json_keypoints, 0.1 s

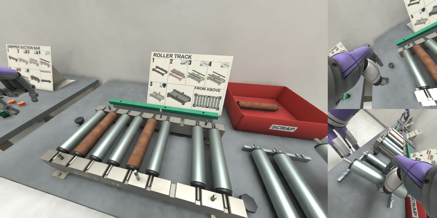R 291 -452 910, 0 0 -100, 22 98 0, 20, tips 15 23 124, 16 70 125, 6 44 63, -10 42 56. L 458 404 1012, 0 0 -100, -100 0 0, 26, tips 15 -18 124, 15 -76 125, 7 -43 74, -10 -40 66. Base. Head 0 39. Camera 203 0 1199, 78 0 -63, 0 -100 0
{"right": {"points": [291.4, -452.2, 1029.9, 286.8, -471.4, 909.9, 295.7, -432.6, 909.9], "thumb": [15.2, 22.6, 124.1], "index": [16.4, 70.4, 125.4], "middle": [6.4, 44.4, 63.1], "ring": [-10.0, 42.2, 55.9]}, "left": {"points": [458.7, 404.5, 1132.2, 435.4, 404.5, 1012.3, 481.6, 404.4, 1012.2], "thumb": [14.9, -18.4, 124.4], "index": [15.1, -75.7, 125.0], "middle": [6.5, -43.3, 74.1], "ring": [-10.2, -40.3, 66.1]}, "base": [0.0, 0.0, 0.000], "head": [0.001, 0.678]}

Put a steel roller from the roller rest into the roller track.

{"right": {"points": [296.3, -434.0, 1058.0, 293.1, -445.7, 937.9, 298.6, -421.9, 938.0], "thumb": [17.3, 51.2, 115.2], "index": [19.4, 42.4, 115.3], "middle": [6.4, 44.4, 63.0], "ring": [-10.0, 42.3, 55.9]}, "left": {"points": [458.8, 404.6, 1131.5, 435.3, 404.5, 1011.5, 481.7, 404.5, 1011.4], "thumb": [14.9, -18.5, 124.4], "middle": [6.5, -43.3, 74.2], "ring": [-10.2, -40.3, 65.6]}, "base": [-0.1, 0.2, 0.000]}
